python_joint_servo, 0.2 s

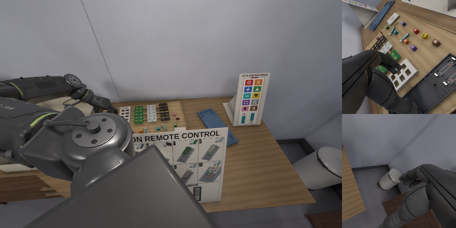R joints 123 49 -98 113 83 -81 65, 505 -160 380, 0 0 -100, 100 0 0, 81, tips 13 -10 103, 18 89 104, 3 89 105, -11 90 102, -24 88 86. L joints 82 133 -114 90 135 -60 -100, 106 597 84, -4 3 -100, -82 56 5, 65, tips 13 0 105, 20 -78 105, 6 -78 105, -8 -34 56, -18 -33 50. Torso joints 693. Base. Head 53 49. Camera 98 63 600, 39 52 -76, 80 -61 0
right.servo_j([2.140, 0.853, -1.713, 1.980, 1.444, -1.409, 1.143])
right.gripper.move(0.081)
right.move_thumb(0.013, -0.010, 0.103)
right.move_index(0.018, 0.089, 0.104)
right.move_middle(0.003, 0.089, 0.105)
right.move_ring(-0.011, 0.090, 0.102)
right.move_little(-0.024, 0.088, 0.086)
left.servo_j([1.433, 2.318, -1.986, 1.574, 2.362, -1.048, -1.745])
left.gripper.move(0.065)
left.move_thumb(0.013, 0.000, 0.105)
left.move_index(0.020, -0.078, 0.105)
left.move_middle(0.006, -0.078, 0.105)
left.move_ring(-0.008, -0.034, 0.056)
left.move_little(-0.018, -0.033, 0.050)
torso.move(0.693)
base.move(0.000, 0.000, 0.000)
head.move(0.920, 0.861)

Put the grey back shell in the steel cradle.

right.servo_j([2.139, 0.852, -1.714, 1.980, 1.444, -1.409, 1.143])
left.servo_j([1.545, 2.345, -2.122, 1.511, 2.399, -1.006, -1.787])
left.move_middle(0.006, -0.079, 0.105)
left.move_little(-0.018, -0.033, 0.049)
